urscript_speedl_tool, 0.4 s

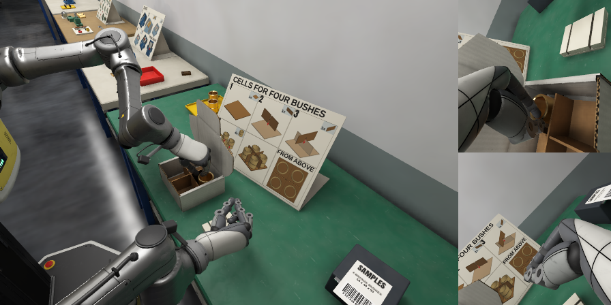R 16 479 396, 12 18 98, 99 0 -12, 0, tips 17 42 135, 18 54 135, 7 47 80, -11 44 71. L -90 558 585, 7 95 30, -98 0 21, 0, tips 17 -39 133, 18 -59 135, 7 -48 68, -11 -46 60. Base. Camera 624, 0 63 78, 100 0 0

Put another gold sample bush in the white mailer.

speedl(in_tool([0.000, 0.000, 0.000, 0.00, 0.00, 0.00]), a=5) # right
rq_move(255) # right
set_thumb([0.000, 0.000, 0.000]) # right
set_index([0.000, 0.000, 0.000]) # right
set_middle([0.000, 0.000, 0.000]) # right
set_ring([0.000, 0.000, 0.000]) # right
speedl(in_tool([-0.060, 0.096, -0.084, -0.01, 0.08, -0.21]), a=5) # left
rq_move(255) # left
set_thumb([0.000, 0.003, 0.003]) # left
set_index([-0.001, -0.006, 0.001]) # left
set_middle([0.000, 0.006, 0.017]) # left
set_ring([0.000, 0.005, 0.018]) # left
set_base([0.000, 0.000, 0.000])
